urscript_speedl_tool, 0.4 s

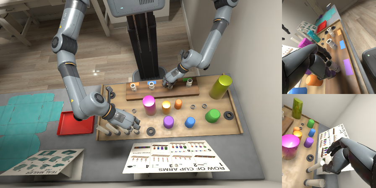R -146 688 184, 1 100 0, 91 -1 -42, 40, tips 17 19 123, 26 75 125, 6 75 125, -13 40 67. L 72 839 472, 0 100 -1, 93 0 38, 42, tips 17 -18 124, 26 -76 125, 6 -76 125, -13 -40 67. Base. Camera 948, -12 89 43, 99 14 0

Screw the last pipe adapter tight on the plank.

speedl(in_tool([0.000, 0.000, 0.000, 0.00, 0.00, 0.00]), a=5) # right
rq_move(150) # right
set_thumb([0.000, 0.000, 0.000]) # right
set_index([0.000, 0.000, 0.000]) # right
set_middle([0.000, 0.000, 0.000]) # right
set_ring([0.000, 0.000, 0.000]) # right
speedl(in_tool([0.000, 0.000, 0.000, 0.00, 0.00, 0.00]), a=5) # left
rq_move(181) # left
set_thumb([0.000, -0.022, 0.000]) # left
set_index([-0.003, 0.022, 0.001]) # left
set_middle([0.000, 0.021, 0.000]) # left
set_ring([0.000, 0.000, 0.000]) # left
set_base([0.000, 0.000, 0.000])
